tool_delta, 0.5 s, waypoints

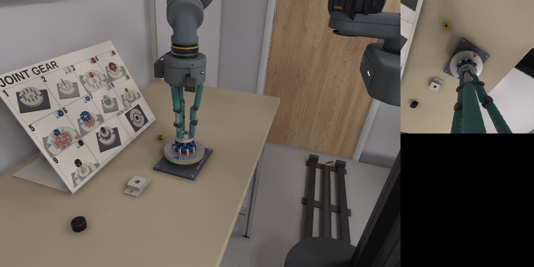R -33 364 654, -1 100 0, 59 0 81, 24. Base. Camera 464, 1 50 87, 100 -2 0

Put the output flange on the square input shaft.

R500501508500500500497 B500500500
